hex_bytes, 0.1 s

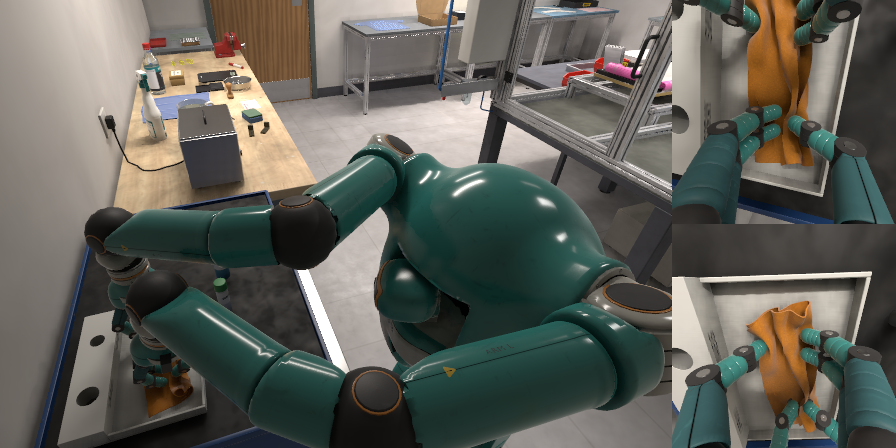R -336 596 473, 1 100 0, 94 -1 34, 35, tips 0 -27 145, 12 25 146, -12 25 146. L -285 593 386, -25 95 18, 91 17 38, 6, tips 0 13 144, 12 -11 147, -12 -11 147. Base. Camera 619, -1 60 80, 100 1 0

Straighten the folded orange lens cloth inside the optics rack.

8008007F3800800800B558007F37FF80080080080080D8098077FC7E8800800800EEF8008008008007F2800800800800800800800
